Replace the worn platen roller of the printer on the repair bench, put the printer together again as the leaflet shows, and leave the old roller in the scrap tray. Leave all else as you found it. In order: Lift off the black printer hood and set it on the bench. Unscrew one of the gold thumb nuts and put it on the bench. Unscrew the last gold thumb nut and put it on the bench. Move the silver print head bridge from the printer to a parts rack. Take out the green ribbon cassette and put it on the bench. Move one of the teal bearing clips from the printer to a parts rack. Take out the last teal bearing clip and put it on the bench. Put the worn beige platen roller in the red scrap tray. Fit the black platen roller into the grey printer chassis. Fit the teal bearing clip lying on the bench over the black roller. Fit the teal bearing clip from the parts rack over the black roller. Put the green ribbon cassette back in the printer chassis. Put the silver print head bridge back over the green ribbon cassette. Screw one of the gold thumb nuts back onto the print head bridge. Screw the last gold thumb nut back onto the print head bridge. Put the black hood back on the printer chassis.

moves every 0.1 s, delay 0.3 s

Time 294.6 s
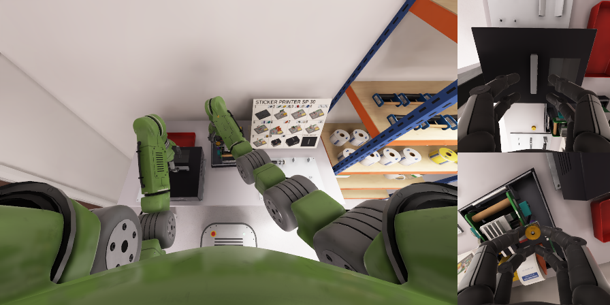C561 R485679368501600499404501529019t519481647i518517646m482507647r482496647e520616299 L436661325499600499499501600046t518531647i518469646m482469647r482531646e449619251 E500560

R497499499500481501500
R498500498500481500500
R498499498501480500500
R498499498501480500500
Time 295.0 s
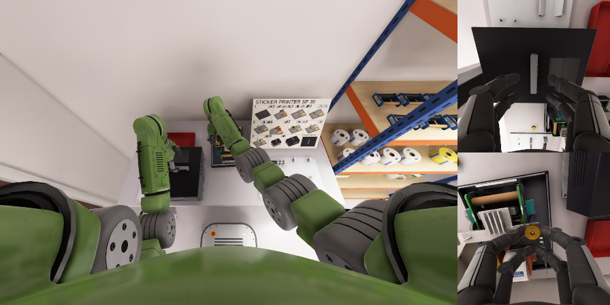C561 R483679369501600499400501501019t519481647i518516646m482507647r482496647e519615300 L436661325499600499499501600046t518531647i518469646m482469647r482531646e449619251 E500560

R498500498500480500500
R498500498500481500500
R498500498500481500500
R498500498500480500500
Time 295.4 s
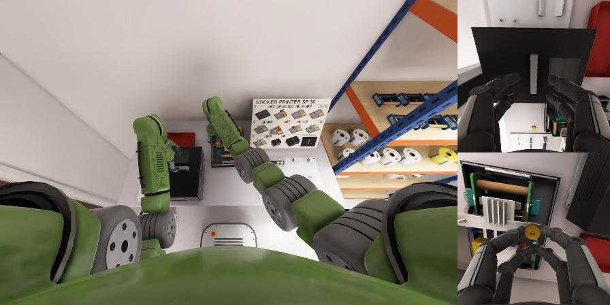C561 R482679368501600500404501473019t519481647i518516646m482507647r482496647e519615300 L436661325499600499499501600046t518531647i518469646m482469647r482531646e449619251 E500560

R498499498500480500500
R498499497500480501500
R498499497500480501500
R498499497500480500500
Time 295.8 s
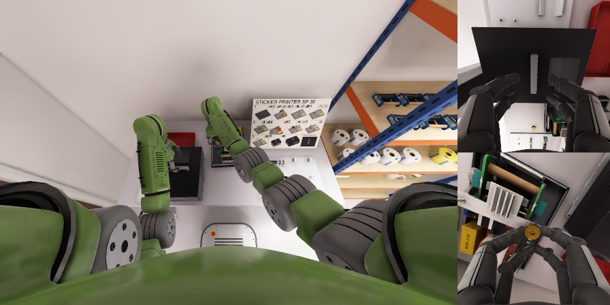C561 R481679368502600499415501447019t519481647i518516646m482507647r482496647e518614300 L436661325499600499499501600046t518531647i518469646m482469647r482531646e449619251 E500560

R498500497500481500500
R499500497501481500500
R499499497501480500500
R499499497500480500500
